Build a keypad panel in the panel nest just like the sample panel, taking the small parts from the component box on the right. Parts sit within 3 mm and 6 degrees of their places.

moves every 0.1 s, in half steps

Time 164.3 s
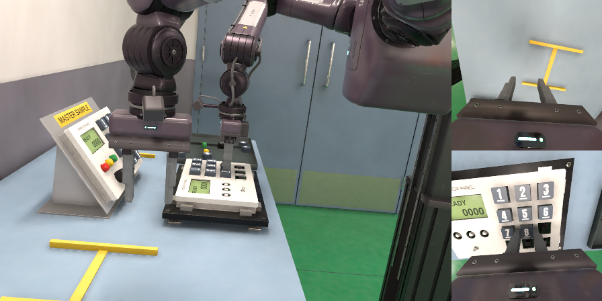C516 R504580484500600500500500600025e522469543 L473562382500600500400500491046e532471343

R504508503
R504508503
R503510501
R503514501
R503518501
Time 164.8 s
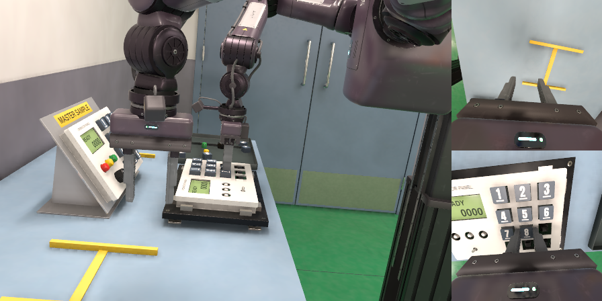C516 R504581484499600500500500600025e522470543 L473561382500600500400500491046e532471343

R504520503
R504524503
R501500502
hold
hold
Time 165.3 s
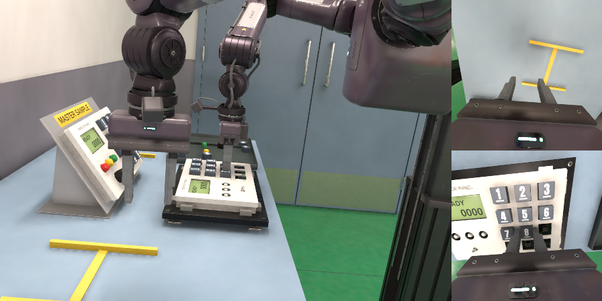C516 R504581484500600500499500600025e522470543 L473562382500600500400500491046e531471343

hold
hold
hold
R504500503500500500510
R504500503500500500505
hold
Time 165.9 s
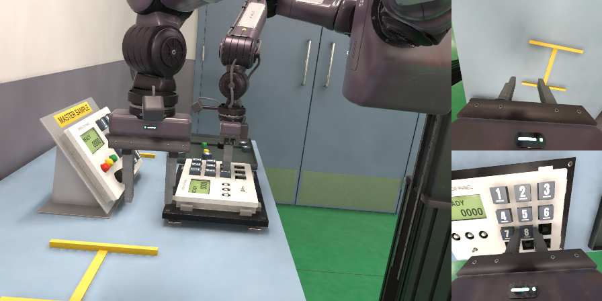C516 R504581484500600500499500600033e522470543 L473562382500600500400500491046e532471343

hold
hold
hold
hold
hold
R503492501
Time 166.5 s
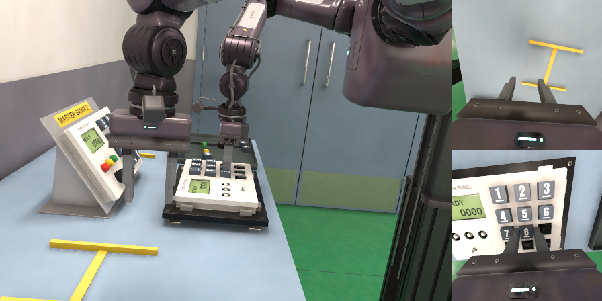C516 R504581484500600500499500600030e522470543 L473562382500600500400500491046e532471343

R503484501
R502470504
R502460508500502500500
R497458520500510500500
R493462538500520500508
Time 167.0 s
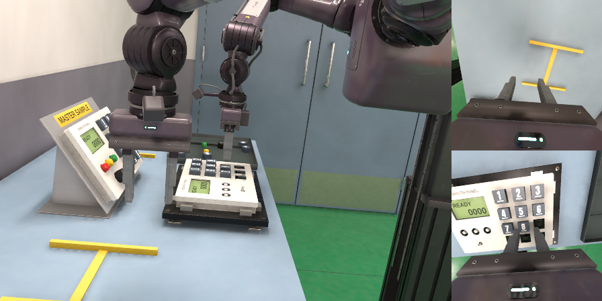C516 R503572487500600500505500600030e524465546 L473562382500600500400500491046e532471343

R489476560500532500500
R484490581500542500500
R482502595500550500500e536504560
R479510602500554500500e540506558
R478512604500556500500e540514556
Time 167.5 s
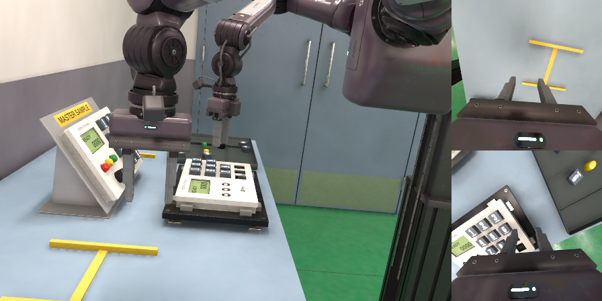C516 R498572511500600500547500588038e534465562 L473562382500600500400500491046e532471343

R478512604500556500500e540516551
R480512603500556500500e539512545
R480514603500556500500
R480516599500554500500
R482520591500548500500
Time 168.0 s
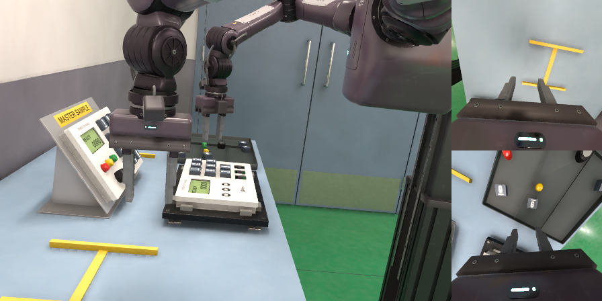C516 R492576539500600499585500552038e545469574 L473562382500600500400500491046e532471342

R484524574501538502500e516530517
R489532553503528501500e505536509
R495536530503516501500
R500532513500508500500
R502524504
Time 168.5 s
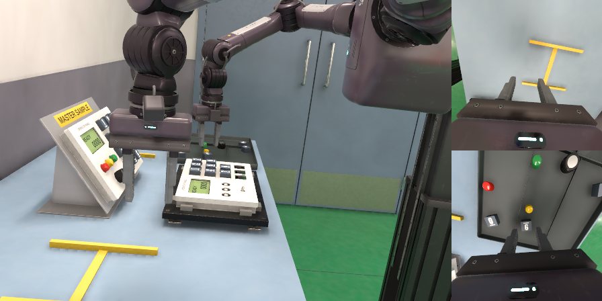C516 R490585549501600500594500535038e548476577 L473562382500600500400500491046e532471342

R500514500
R502506499
hold
hold
R501512502
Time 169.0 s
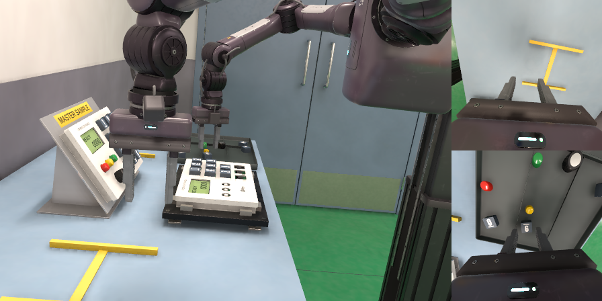C516 R490586549500600500594500535038e547477577 L473561382500600500400500491046e532471342

R500526504501502502500
R502530504
R503526501
R502514499
R503504501
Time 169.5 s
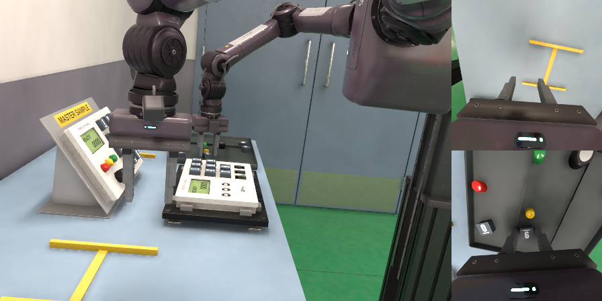C516 R490593549500600500594500534038e546481576 L473562382500600500400500491046e532471342

hold
R503498501500500500462
hold
hold
hold
hold
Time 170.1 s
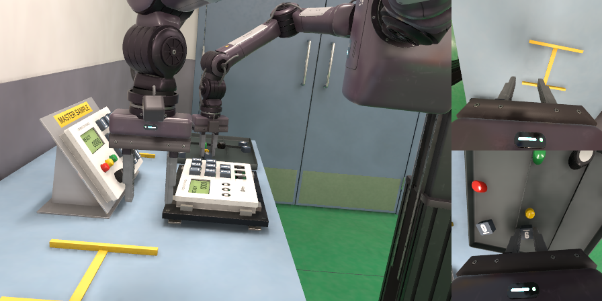C516 R490593549500600500594500534025e546481576 L473562382500600500400500491046e532471342

hold
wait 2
R503490501
R503478501
R502458499
R503442496500502500500
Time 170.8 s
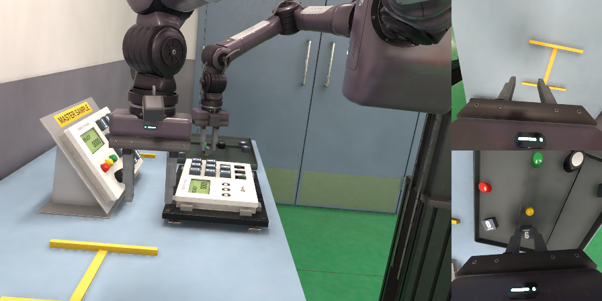C516 R489586549499600500594500534025e547479577 L473562382500600500400500491046e532471342

R503432489500510500500e505468502
R509432479500522500500
R514446461500538500500
R517464446499554498500
R520480431499570498500
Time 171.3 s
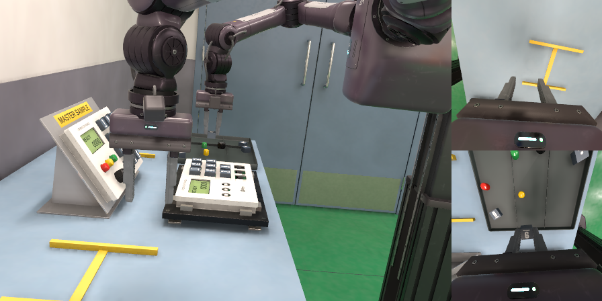C516 R492572539500600500600500500025e549473578 L473561382500600500400500491046e532471343

R523492418500580500500e471510479
R525498415500584500500e466510475
R526498416498586501500e465510471
R526496416498586501500
R525498415498586501500e459502461
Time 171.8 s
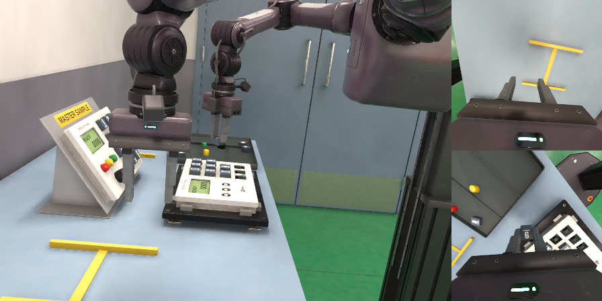C516 R498571515499600500569501428025e541476572 L473561382500600500400500491046e532470343

R524500417500586500500e455500453
R523498420499582498500e457496453
R521504428497572499500e462494454
R518516443500560500500
R514520461500544500500
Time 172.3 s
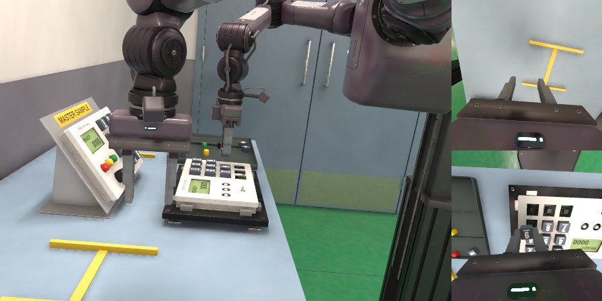C516 R503574496500600501510501400025e530476559 L473562382500600500400500491046e532471343

R510520477498526501500
R506518490498512501500
R504514500
hold
R501502502
